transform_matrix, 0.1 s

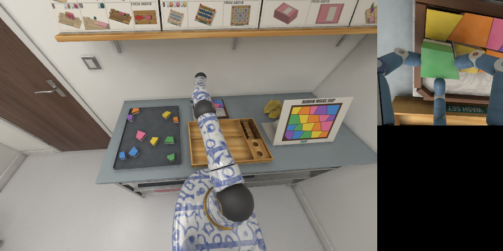R 728 21 55, 7 -3 -100, -34 -94 1, 42, tips 0 -35 136, 27 15 133, -19 10 132. Base. Camera 15 146 745, 61 -4 -79, -6 -100 0
matrix: 0.939 -0.337 0.070 0.728 -0.336 -0.941 -0.033 0.021 0.077 0.007 -0.997 0.055; gripper: 0.042; thumb: 0.000 -0.035 0.136; index: 0.027 0.015 0.133; middle: -0.019 0.010 0.132
base: 0.000 0.000 0.000

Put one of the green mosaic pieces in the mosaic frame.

matrix: 0.939 -0.338 0.072 0.730 -0.336 -0.941 -0.032 0.020 0.078 0.006 -0.997 0.050; gripper: 0.028; thumb: 0.000 -0.026 0.132; index: 0.015 0.008 0.127; middle: -0.009 0.005 0.126
